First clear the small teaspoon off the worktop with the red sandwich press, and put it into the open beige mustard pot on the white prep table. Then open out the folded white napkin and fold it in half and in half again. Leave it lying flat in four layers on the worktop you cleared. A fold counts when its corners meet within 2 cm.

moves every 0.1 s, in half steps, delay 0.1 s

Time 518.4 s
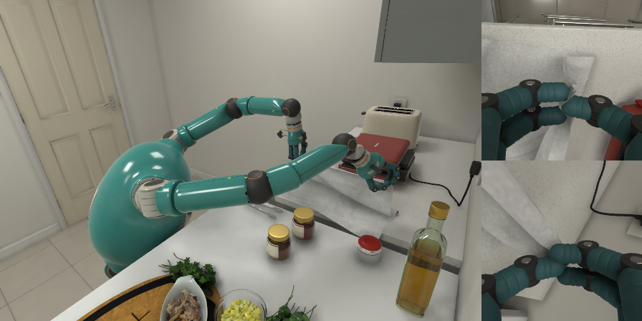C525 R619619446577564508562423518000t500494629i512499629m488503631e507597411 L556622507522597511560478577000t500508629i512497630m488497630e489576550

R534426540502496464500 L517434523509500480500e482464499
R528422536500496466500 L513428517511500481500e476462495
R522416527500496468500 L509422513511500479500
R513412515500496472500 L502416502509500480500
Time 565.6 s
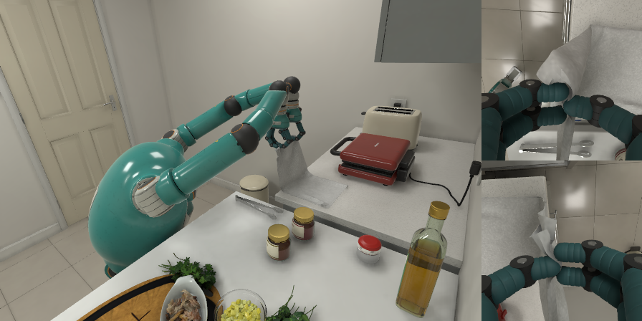C525 R534610505500600500422500563000t500490629i512502631m488503631e499574443 L551609523503600497578496437000t500510629i512497631m488497630e488576559

R548506461492500492500 L546506461487500481500
R546516463492500492500 L546518463487500483500
R544528462494500492500 L544528462487500485500
R540536464496500494500 L540536464489500487500
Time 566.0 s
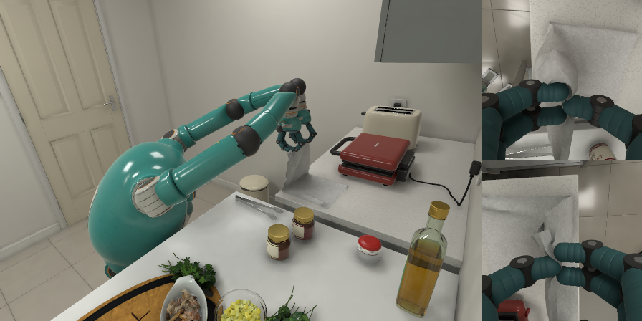C525 R545611496504600496422506563000t500490629i512502631m488503631e500575440 L561610514514598489576482438000t500510629i512497631m488497630e490579551

R536540468496500494500 L536538468493500488500
R532538474496500494500 L532538474495500490500
R525530479496500496500 L525530477494500494500
R515516487 L515518489496500496500
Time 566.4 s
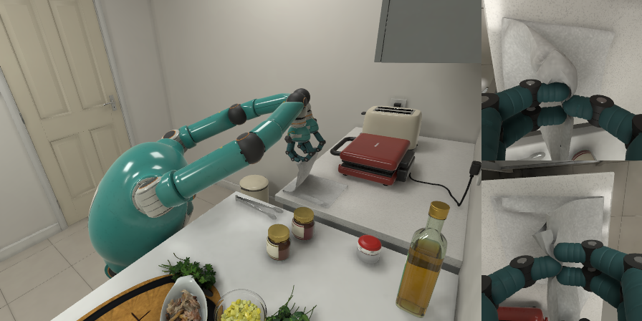C525 R553620489509599493423511562000t500490629i512502631m488502631e503579436 L570619507522596483574472439000t500510629i512497631m488497630e492584548

hold
hold
hold
R500500500
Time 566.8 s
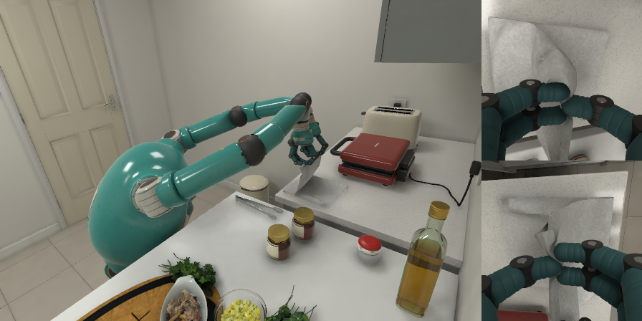C525 R555622487509599492423512562000t500490629i512502631m488502631e503580435 L572621506524595481574470440000t500510629i512497631m488497630e493586548

R504508496 L504506496498500500500
R515524487 L515522487496500496500
R525538477 L523538477494500492500
R532546472 L530544474493500490500
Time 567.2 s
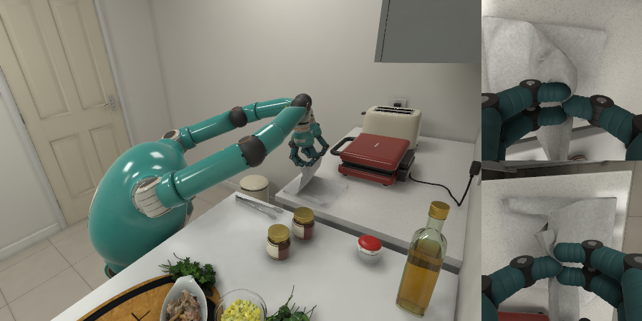C525 R556624486510599492423512562000t500490629i512502631m488502631e504582434 L573623504525595480573468440000t500510629i512497631m488497630e494587547

R532548474 L530544474491500489500
R530548474 L527546476490500491500
R527546476500500498500 L525544477492500492500
R525546477 L525542479494500492500
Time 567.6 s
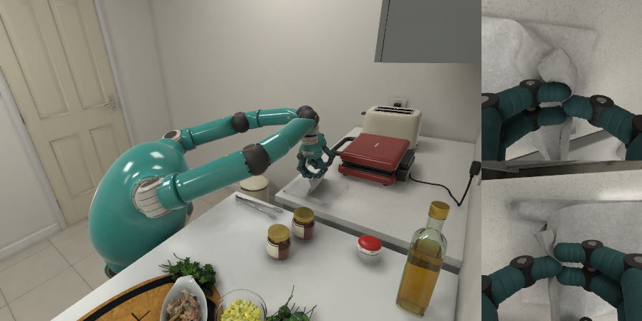C525 R563634480509599492423512562000t500490629i512502631m488502631e506587431 L579633499531591474571459443000t500510629i512498631m488497630e495594546

R523546481 L523540483494500492500
R519540485 L519536485494500492500
R515534487 L515530489494500494500
R513528489502500500500 L513526491
